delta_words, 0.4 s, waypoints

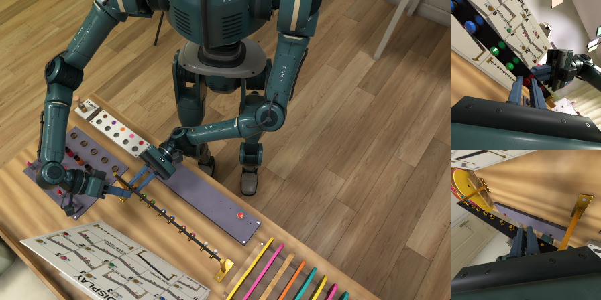R -317 920 365, 75 66 2, -59 66 46, 6. L -294 923 392, -62 0 -78, -63 -59 50, 16. Base. Camera 1037, -2 88 48, 100 3 0

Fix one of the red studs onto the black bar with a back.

R right 2 down 1 away 2 tipaway 0 open 11 L left 1 near 2 tipaway 0 open 15 B500500500
